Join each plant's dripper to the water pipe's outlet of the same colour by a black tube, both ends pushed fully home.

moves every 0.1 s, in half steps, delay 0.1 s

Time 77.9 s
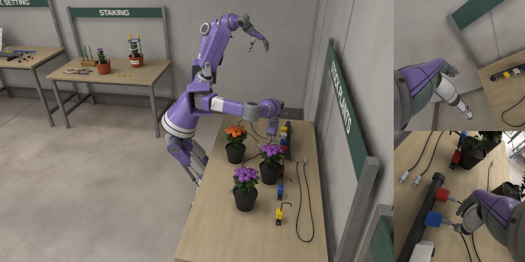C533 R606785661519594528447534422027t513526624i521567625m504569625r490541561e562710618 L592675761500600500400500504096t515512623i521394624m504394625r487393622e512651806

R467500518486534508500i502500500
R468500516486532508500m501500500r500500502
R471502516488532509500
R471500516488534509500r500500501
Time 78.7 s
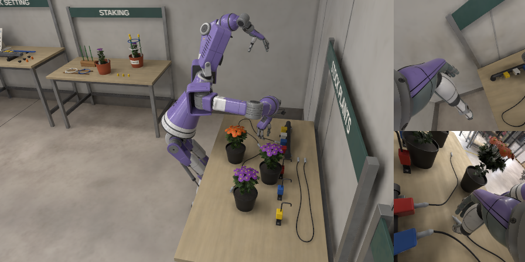C533 R593785667514599503414514451027t515526624i524568625m506568625r490540566e566712625 L592675761500600500400500504096t515512623i521394624m504394625r487393622e512651806

R472498514491528511500
R478498511494524510500
R487500507496516507500
R494500503498508503500
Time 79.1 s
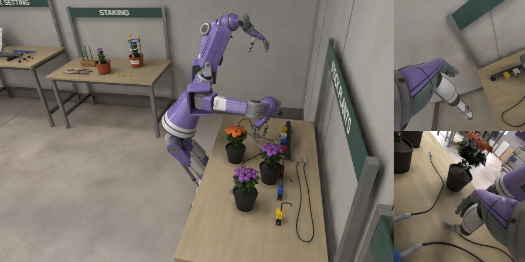C533 R588785669507600495405505469027t515526624i524568625m506568625r490540566e568713627 L592675761500600500400500504096t515512623i521394624m504394625r487393622e512651806

hold
hold
R500520500502500501500
R499542502
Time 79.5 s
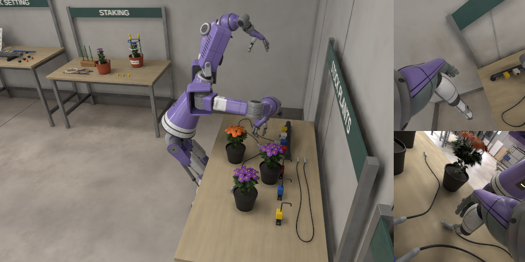C533 R587785670505600494404503472027t515526624i524568625m506568625r490540566e568714627 L592675761500600500400500504096t515512623i521394624m504394625r487393622e512651806

R498562503502502501500
R499566502
R501556503
R502542501
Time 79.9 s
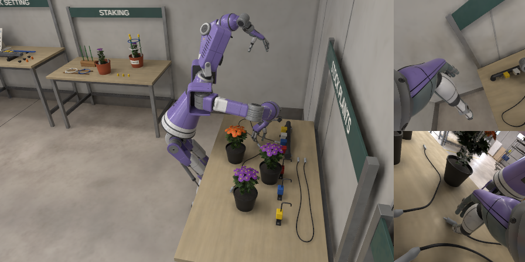C533 R586798670504600495404502473027t515526624i524568625m506568625r490540566e568721630 L592675761500600500400500504096t515512623i521394624m504394625r487393622e512651806

R500528500500500500500
R500518500
R500510500
hold
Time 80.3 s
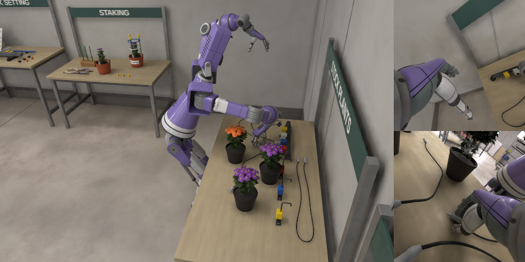C533 R586803670503600495404502473027t515526624i524568625m506568624r490540566e568723631 L592675761500600500400500504096t515512623i521394624m504394625r487393622e512651806

hold
Rt500502500i500498500m500499501
Rt500504500i500496500m500497501
Rt500504500
Rt500504500i500495500m500496501
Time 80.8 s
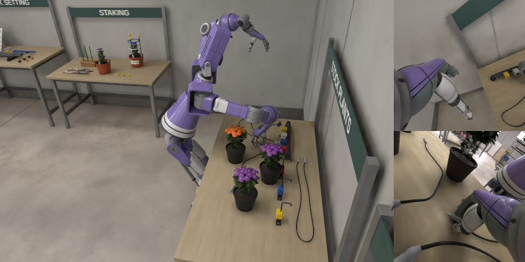C533 R586803670503600495404502473021t515529624i524565625m506566625r490540566e568723631 L592675761500600500400500504096t515512623i521394624m504394625r487393622e512651806

Rt500504500i500495500
Ri500495500m500496500
Rt500504500i500495500m500496500
Rt500504500i500495500m500496500
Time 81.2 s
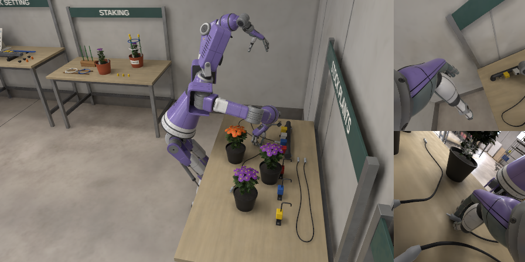C533 R586803670503600495404502473014t515532624i524560625m506563625r490540566e568723631 L592675761500600500400500504096t515512623i521394624m504394625r487393622e512651806

Rt500499500i500499500m500496501
Rm500496501
Rm500498500
Rt501508498i499495499
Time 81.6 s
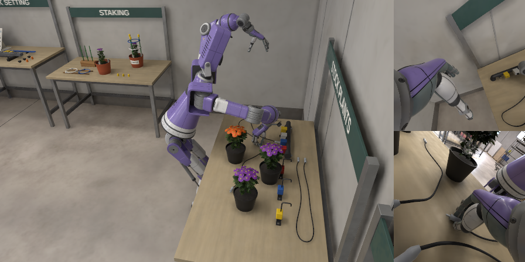C533 R586803670503600495404502473012t515532624i524559626m506559625r490540566e568723631 L592675761500600500400500504096t515512623i521394624m504394625r487393622e512651806

Rt501515496i499493498m500498498r500500497
Rt501518494i498491497m500495497
Rt501516495i498490497r500500497
Rm499493497r500500497
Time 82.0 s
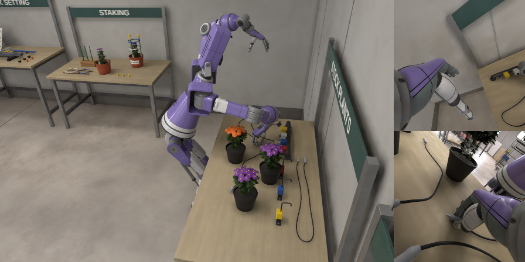C533 R586803670503600495404502473009t515535624i524559626m507560625r490540563e568723631 L592675761500600500400500504096t515512623i521394624m504394625r487393622e512651806

Rt502514496
R503502499r500500497
R503484499
R504460493501498498500r500501497
